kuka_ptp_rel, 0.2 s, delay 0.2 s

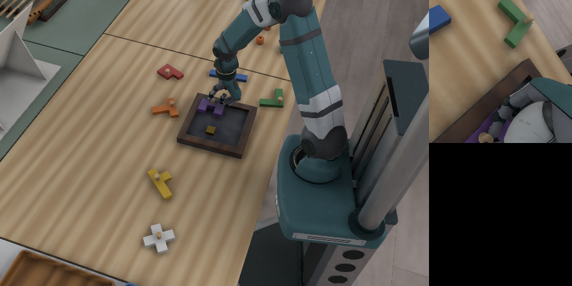R joints 49 29 118 40 135, 349 -311 39, 53 4 -85, -85 10 -52, 9, tips 22 16 125, 20 40 114, 5 40 64. Torso joints 575. Base. Camera 297 764 1151, 3 -63 -78, -99 -10 4

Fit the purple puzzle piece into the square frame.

GRIP(17.0)
SET_thumb({thumb_x 1.5, thumb_y -21.9, thumb_z 0.6})
SET_index({index_x 3.2, index_y 7.3, index_z 5.9})
